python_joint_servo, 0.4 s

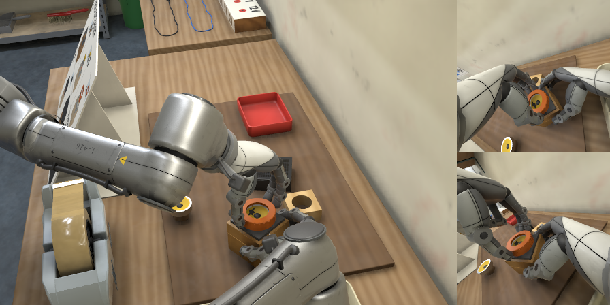R joints 26 3 -28 57 84 -43 -12, 574 107 50, -36 79 -50, 91 41 0, 66, tips 12 10 134, 25 91 135, 6 92 135, -11 92 131. L joints 16 14 -47 94 -14 -84 76, 568 119 100, 0 1 -100, -92 -40 0, 55, tips 13 -14 134, 26 -85 136, 7 -85 136, -11 -47 60. Torso joints 941. Base. Camera 340 -431 668, 25 75 -61, 93 -35 -5
right.servo_j([0.461, 0.044, -0.485, 0.988, 1.467, -0.758, -0.212])
right.gripper.move(0.066)
right.move_thumb(0.012, 0.010, 0.134)
right.move_index(0.025, 0.091, 0.135)
right.move_middle(0.006, 0.092, 0.135)
right.move_ring(-0.011, 0.092, 0.131)
left.servo_j([0.285, 0.251, -0.819, 1.642, -0.253, -1.472, 1.319])
left.gripper.move(0.055)
left.move_thumb(0.013, -0.014, 0.134)
left.move_index(0.026, -0.085, 0.136)
left.move_middle(0.007, -0.085, 0.136)
left.move_ring(-0.011, -0.047, 0.060)
torso.move(0.941)
base.move(0.000, 0.000, 0.000)

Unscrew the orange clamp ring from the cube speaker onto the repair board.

right.servo_j([0.464, 0.040, -0.484, 0.975, 1.470, -0.756, -0.222])
right.gripper.move(0.051)
right.move_thumb(0.014, 0.055, 0.123)
right.move_index(0.023, 0.065, 0.131)
right.move_middle(0.006, 0.078, 0.133)
right.move_ring(-0.011, 0.085, 0.131)
left.servo_j([0.330, 0.482, -0.921, 1.755, 0.033, -1.136, 0.938])
left.gripper.move(0.071)
left.move_thumb(0.012, -0.007, 0.134)
left.move_index(0.026, -0.094, 0.136)
left.move_middle(0.007, -0.097, 0.135)
left.move_ring(-0.011, -0.044, 0.066)
